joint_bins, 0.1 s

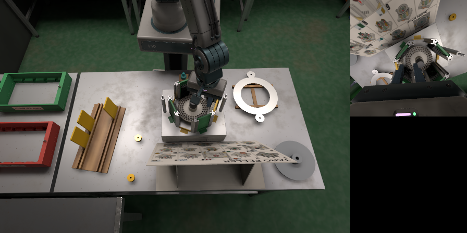R joints -4 26 23 119 -15 37 51, 461 169 217, 1 2 -100, -26 -97 -2, 26. Torso joints 596. Base. Camera 826 124 848, -43 -7 -90, -11 99 -3

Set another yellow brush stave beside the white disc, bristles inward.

143 128 129 128 131 127 109 60 128 128 128 128
